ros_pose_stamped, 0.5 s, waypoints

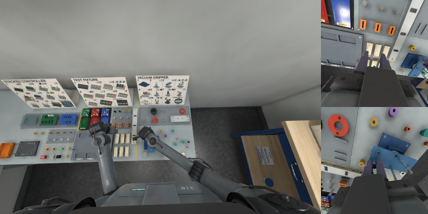R 269 92 86, 0 0 -100, -87 -50 0, 15. L 300 349 159, 0 0 -100, 0 -100 0, 36. Base. Camera 212 -2 980, 31 -1 -95, -3 -100 0
right_pose: {position: {x: 0.2694, y: 0.0924, z: 0.0865}, orientation: {x: -0.866, y: 0.499, z: 0.001, w: 0.000}}
right_gripper: {position: 0.0149}
left_pose: {position: {x: 0.2998, y: 0.3493, z: 0.1587}, orientation: {x: -1.000, y: 0.000, z: -0.002, w: 0.000}}
left_gripper: {position: 0.0356}
base: {forward: 0.0000, left: 0.0000, turn_left: 0.000}

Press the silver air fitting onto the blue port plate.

right_pose: {position: {x: 0.2693, y: 0.0923, z: 0.0822}, orientation: {x: -0.866, y: 0.499, z: 0.001, w: 0.001}}
right_gripper: {position: 0.0068}
left_pose: {position: {x: 0.2997, y: 0.3493, z: 0.1587}, orientation: {x: -1.000, y: 0.000, z: -0.002, w: 0.000}}
base: {forward: 0.0001, left: -0.0001, turn_left: 0.000}
